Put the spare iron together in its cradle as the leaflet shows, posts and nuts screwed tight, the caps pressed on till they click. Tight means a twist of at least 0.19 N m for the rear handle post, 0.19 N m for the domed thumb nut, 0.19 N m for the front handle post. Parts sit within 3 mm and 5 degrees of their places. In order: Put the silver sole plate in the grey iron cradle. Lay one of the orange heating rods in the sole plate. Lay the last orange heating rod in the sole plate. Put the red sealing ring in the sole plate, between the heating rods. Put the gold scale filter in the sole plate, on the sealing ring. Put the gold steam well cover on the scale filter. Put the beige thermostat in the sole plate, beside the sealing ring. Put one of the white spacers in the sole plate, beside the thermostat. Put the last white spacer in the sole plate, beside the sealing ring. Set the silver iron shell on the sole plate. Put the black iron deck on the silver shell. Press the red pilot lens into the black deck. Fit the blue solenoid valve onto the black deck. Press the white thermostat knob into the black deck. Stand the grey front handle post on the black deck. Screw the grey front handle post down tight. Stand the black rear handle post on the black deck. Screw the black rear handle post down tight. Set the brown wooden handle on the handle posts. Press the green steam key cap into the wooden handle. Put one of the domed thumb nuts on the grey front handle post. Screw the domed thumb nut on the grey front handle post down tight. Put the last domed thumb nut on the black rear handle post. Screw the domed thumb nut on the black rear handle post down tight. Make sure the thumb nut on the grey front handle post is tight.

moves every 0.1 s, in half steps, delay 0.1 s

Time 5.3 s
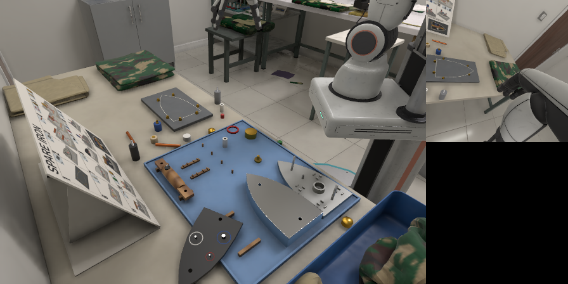C538 R518579528500600500400500508136t521485675i530648677m506649678r482650673l460647646e622485463

hold
Ri499500500m500498500
Ri497500500m500473498r500485502l500497502
Ri494500500m501437479r501441491l502469509
Ri493500499m502425446r502417458l509424494
Rm503448440r503433425l510416454
Rm502480460r502472437l506449436
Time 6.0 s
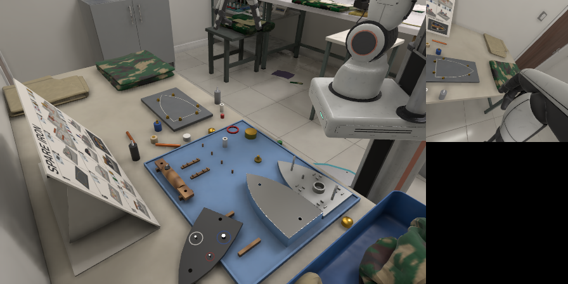C538 R518579528500600500400500508103t521484675i523645677m507571637r484570643l467584648e623485462

R500500500r501496469l501488453
Rm500499491r501500493l500502480
Ri500501500r500500497l501502492
R495500484t500506501i500496500r500500498
R488504457500502500500t500511501i500490500
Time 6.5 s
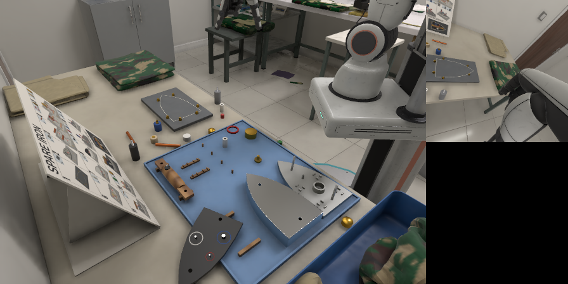C538 R518579528500600500400500508097t521485675i522643678m509562606r486557594l470555585e623485462

R479508431500506500500t500514501i500488500
R472508413500508500500t500513500i500489500
R468508403500506500500t500512500i500488500
R466510398500506502500t500512500i500489500
R468510399500506502500t500512500i500489500
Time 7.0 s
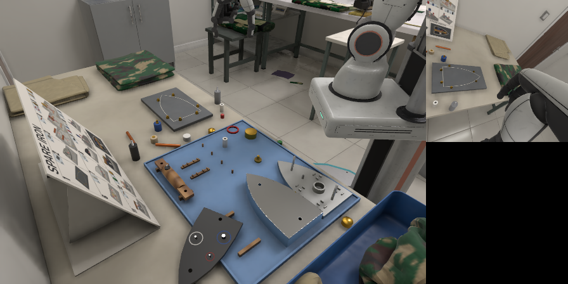C538 R511581506501600500401501513065t522506677i522623678m509562606r486557594l470556585e631486461

R468508399500506502500t500511500i500488494
R470508399498508502500t500509498i500488488
R470510397498508502500t500509492i501489480
R474510397498506502500t501510484i502490485
R478512397496506502500t500506488i502491492
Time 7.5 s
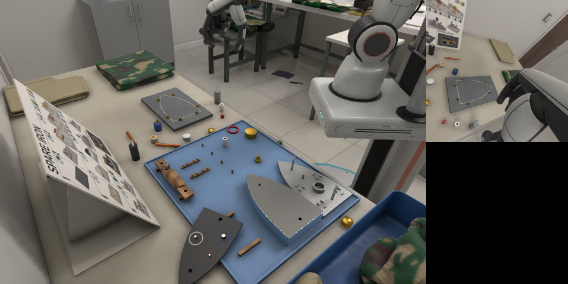C538 R502584478501600501402500520037t522524671i523602660m509562606r486557594l470556585e632486467

R484512395496508502500t500504491i501497499
R490512395498508500500t501506492i500497500
R501512394498506500500t502510494i500498500
R510514396496506500500t500505501i501493498m500500498r500501498l500500499
R520514399496506500500t500498499i500499500m500501500r500501500l501500500
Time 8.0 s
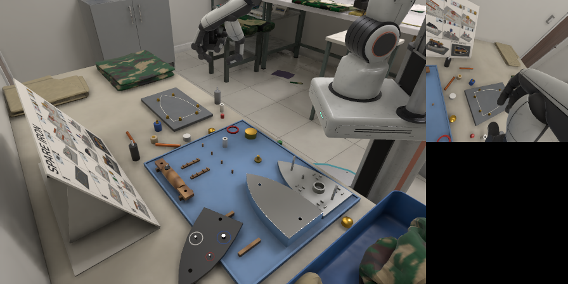C538 R499588449500600501404500527021t524536656i524595657m509561606r486557594l470556585e625485470

R530514399498506500500t500499498r500500501l500500501
R538512402498508500500m500500501l500500501
R546512406496508500500t501505499
R554512410496506498500
R562514417498506496500
